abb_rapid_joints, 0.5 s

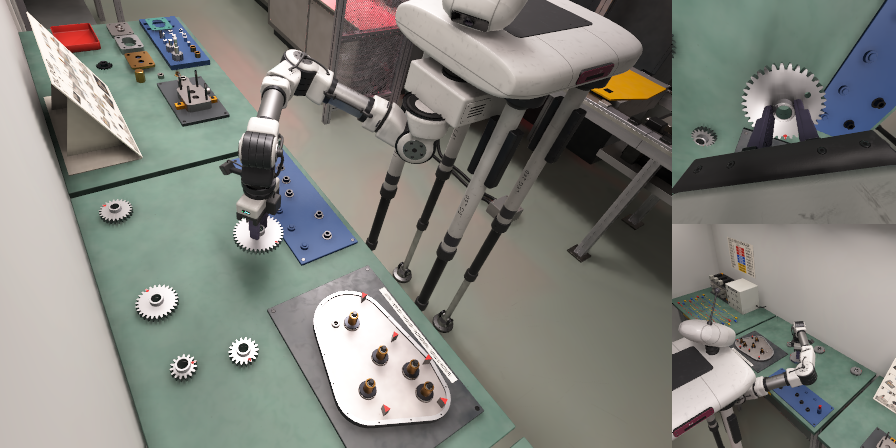R joints 47 109 -84 101 -71 93 -73, 727 48 104, -1 -2 -100, -78 -62 1, 28. Torso joints 574. Base. Camera 1008 650 832, -44 -53 -72, -84 53 13
MoveAbsJ [47.2,108.5,-84.1,101.5,-70.9,92.7,-73.2], vmax, fine, tool0;
g_MoveTo 28.4;
Set_torso [574.4];
Set_base [0.0,0.0,0.0];

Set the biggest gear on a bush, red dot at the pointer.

MoveAbsJ [30.8,106.6,-81.4,104.4,-72.0,94.7,-104.1], vmax, fine, tool0;
g_MoveTo 0.8;
Set_base [-0.1,-0.2,0.0];
